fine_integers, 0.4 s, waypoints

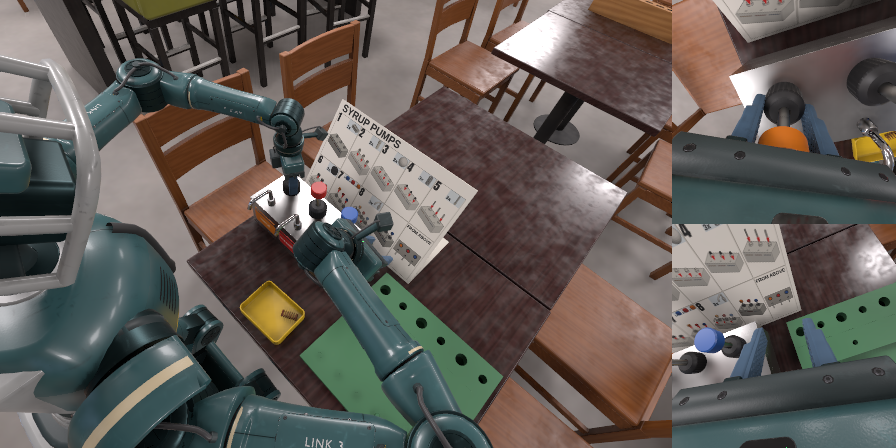R 469 -217 244, 69 -13 -71, -18 -98 0, 44. L 519 99 141, 0 0 -100, -48 -87 0, 44. Base. Camera 122 -376 850, 45 35 -82, 69 -72 7
46886,-21734,24380,28304,-2546,11670,4414,51857,9908,14109,30413,-7856,72,4444,0,0,0

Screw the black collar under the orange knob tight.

46873,-21723,24405,28302,-2545,11673,4414,51766,9926,14076,30419,-7858,-65,5544,-25,7,3
